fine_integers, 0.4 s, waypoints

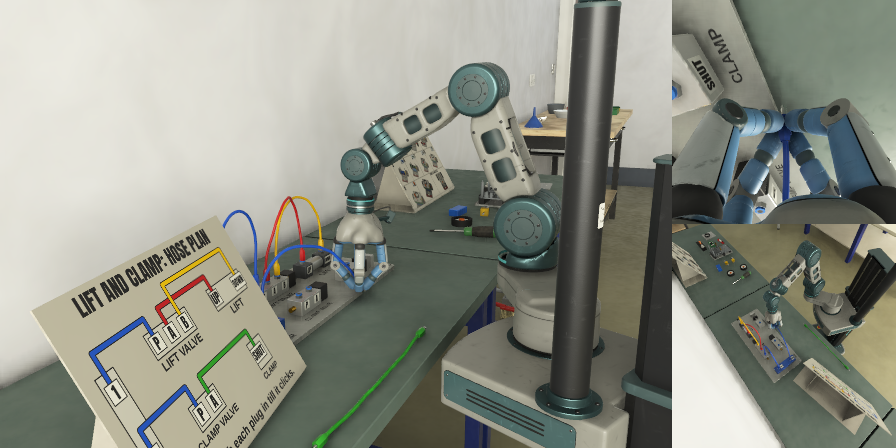R 509 41 36, -1 6 -100, -74 67 4, 9, tips 0 -14 155, 14 0 155, 0 14 156, -12 0 154. Base. Camera -464 916 521, 74 -62 -26, -65 -76 -3
50869,4090,3573,-12669,28534,847,913,0,-1376,15477,1444,0,15525,0,1437,15577,-1238,0,15442,0,0,0

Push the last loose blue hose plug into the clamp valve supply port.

50883,8214,9396,-7785,28532,2185,2,0,605,14217,-1582,0,13337,0,-1774,13221,1649,0,13380,13,4,-1
